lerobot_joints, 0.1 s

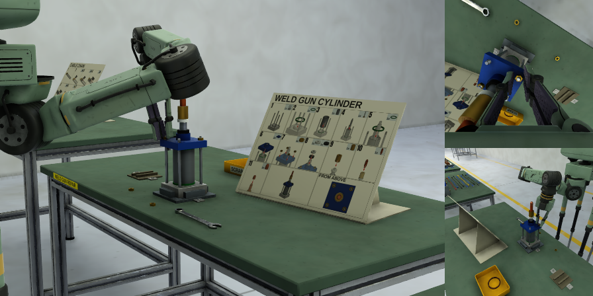R joints 44 107 -70 118 -73 103 -131, 623 101 172, 11 -10 -99, -45 88 -14, 19. Torso joints 571. Base. Camera -193 -1353 408, 56 81 -17, 82 -57 0
{"j1.pos": 44.3, "j2.pos": 107.1, "j3.pos": -70.3, "j4.pos": 117.7, "j5.pos": -73.1, "j6.pos": 102.8, "j7.pos": -130.7, "grip.pos": 16, "t1.pos": 571.0, "forward.pos": 0.0, "left.pos": 0.0, "turn_left.pos": 0.0}

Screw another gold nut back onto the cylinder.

{"j1.pos": 43.9, "j2.pos": 106.0, "j3.pos": -69.7, "j4.pos": 117.3, "j5.pos": -73.5, "j6.pos": 104.3, "j7.pos": -147.9, "grip.pos": 16, "t1.pos": 569.7, "forward.pos": 0.1, "left.pos": -0.1, "turn_left.pos": 0.0}
